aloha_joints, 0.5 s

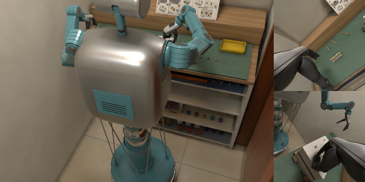R joints 66 15 -53 57 87 -86 -75, 530 -76 935, 0 1 -100, -27 96 1, 19, tips 15 23 125, 15 71 126, 6 44 74. L joints 23 34 17 107 37 -94 -4, 482 439 992, 0 0 -100, -100 0 0, 96, tips 15 12 123, 21 -106 124, 4 -106 125. Torso joints 350. Base. Camera -765 -413 1984, 60 29 -74, 32 -94 -10
[0.400, 0.589, 0.303, 1.865, 0.644, -1.643, -0.077, 1.00, 0.015, 0.012, 0.123, 0.021, -0.106, 0.124, 0.004, -0.106, 0.125, 1.150, 0.263, -0.917, 1.002, 1.512, -1.495, -1.302, 0.20, 0.015, 0.023, 0.125, 0.015, 0.071, 0.126, 0.006, 0.044, 0.074, 0.350, 0.000, 0.000, 0.000]

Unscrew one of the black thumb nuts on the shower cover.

[0.400, 0.589, 0.303, 1.864, 0.645, -1.642, -0.077, 1.00, 0.015, 0.012, 0.123, 0.021, -0.106, 0.124, 0.004, -0.106, 0.125, 1.065, 0.357, -0.892, 1.234, 1.411, -1.343, -0.943, 0.20, 0.015, 0.024, 0.125, 0.015, 0.070, 0.126, 0.006, 0.044, 0.074, 0.350, 0.000, 0.000, 0.000]
